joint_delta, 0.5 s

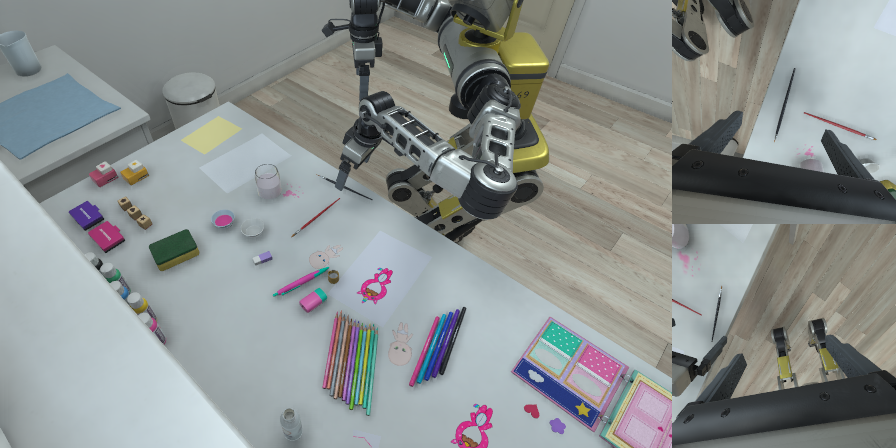R joints 112 5 -79 92 -67 102 -89, 337 52 195, 0 0 -100, 0 -100 0, 110. L joints 108 75 -97 129 95 -81 20, 369 251 75, 21 -15 -97, 57 82 0, 110. Torso joints 208. Camera 430 1083 837, -1 -65 -76, -100 3 -1

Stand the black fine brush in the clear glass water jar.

L468494484500463531506420
